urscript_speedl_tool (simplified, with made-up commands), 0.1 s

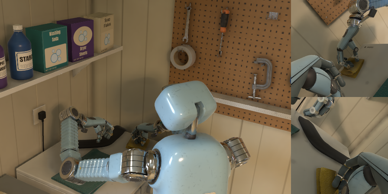R 15 956 1661, -4 100 3, -74 -5 67, 16, tips 16 73 126, 25 105 128, 6 105 127, -11 106 123, -27 109 106. L -171 883 1563, 6 100 6, -72 9 -69, 37, tips 16 -62 127, 24 -116 127, 7 -116 128, -11 -117 122, -27 -120 107. Camera 1836, 2 39 92, 100 -5 0

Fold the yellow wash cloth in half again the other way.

right: speedl(in_tool([0.003, -0.013, 0.001, -0.01, 0.04, -0.11]), a=5)
right: rq_move(214)
right: set_thumb([0.000, 0.000, 0.000])
right: set_index([0.000, 0.000, 0.000])
right: set_middle([0.000, 0.000, 0.000])
right: set_ring([0.000, 0.000, 0.000])
right: set_little([0.000, 0.000, 0.000])
left: speedl(in_tool([0.000, 0.000, 0.000, 0.00, 0.00, 0.00]), a=5)
left: rq_move(168)
left: set_thumb([0.000, 0.000, 0.000])
left: set_index([0.000, 0.000, 0.000])
left: set_middle([0.000, 0.000, 0.000])
left: set_ring([0.000, 0.000, 0.000])
left: set_little([0.000, 0.000, 0.000])
